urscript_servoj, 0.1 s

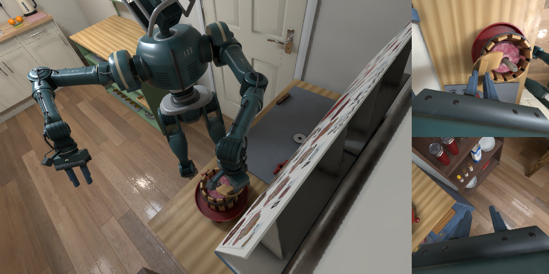R joints 41 105 -48 120 81 -53 33, 407 -469 1059, 49 -6 -87, -13 -99 0, 40. L joints 86 5 -77 45 78 -96 -37, 605 62 1032, 0 0 -100, -97 -25 0, 13. Torso joints 459. Base. Camera 924 -15 1701, -64 5 -76, 26 95 -16
servoj([0.7160, 1.8255, -0.8328, 2.0888, 1.4134, -0.9320, 0.5722]) # right
rq_move(162) # right
servoj([1.4926, 0.0796, -1.3425, 0.7787, 1.3564, -1.6699, -0.6434]) # left
rq_move(225) # left
set_torso([0.459])
set_base([0.000, 0.000, 0.0000])

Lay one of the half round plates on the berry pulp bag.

servoj([0.7166, 1.8264, -0.8322, 2.0905, 1.4141, -0.9322, 0.5727]) # right
servoj([1.4933, 0.0020, -1.3430, 0.6894, 1.3414, -1.6535, -0.6248]) # left
rq_move(255) # left
set_base([0.000, 0.000, 0.0003])
